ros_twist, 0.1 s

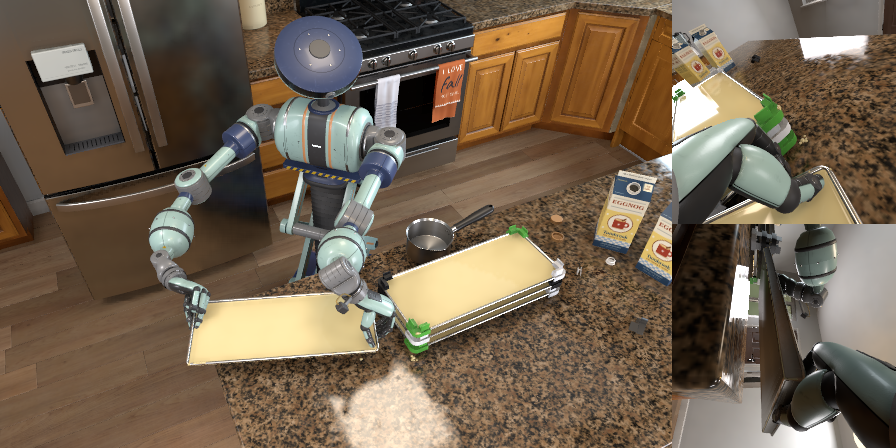R 822 -47 59, 85 42 -33, -26 86 44, 0, tips 14 39 125, 17 49 125, 6 45 63, -10 43 55. L 689 396 49, 15 3 -99, 47 -88 5, 0, tips 51 -27 119, 20 -42 116, 5 -43 113, -11 -43 112. Camera 1495 622 1168, -69 -28 -67, -36 93 -2

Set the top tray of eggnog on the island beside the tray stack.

right_twist: {linear: {x: 0.005, y: 0.007, z: -0.020}, angular: {x: 0.00, y: 0.00, z: 0.00}}
right_gripper: {position: 0.000}
right_thumb: {thumb_x: 0.000, thumb_y: 0.000, thumb_z: 0.000}
right_index: {index_x: 0.000, index_y: 0.000, index_z: 0.000}
right_middle: {middle_x: 0.000, middle_y: 0.000, middle_z: 0.000}
right_ring: {ring_x: 0.000, ring_y: 0.000, ring_z: 0.000}
left_twist: {linear: {x: 0.004, y: 0.000, z: -0.020}, angular: {x: 0.00, y: 0.00, z: 0.00}}
left_gripper: {position: 0.000}
left_thumb: {thumb_x: 0.000, thumb_y: 0.000, thumb_z: 0.000}
left_index: {index_x: 0.000, index_y: 0.000, index_z: 0.000}
left_middle: {middle_x: 0.000, middle_y: 0.000, middle_z: 0.000}
left_ring: {ring_x: 0.000, ring_y: 0.000, ring_z: 0.000}
